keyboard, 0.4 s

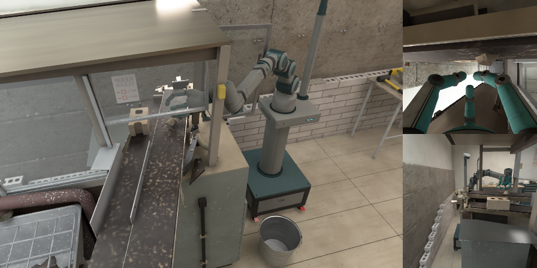R -155 737 1121, -89 41 19, -38 -46 -80, 24, tips 0 -20 179, 17 10 179, -23 13 179. Camera 1965, -1 62 78, 100 2 0

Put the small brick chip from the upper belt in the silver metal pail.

> a17 f23 s29 q8 l5
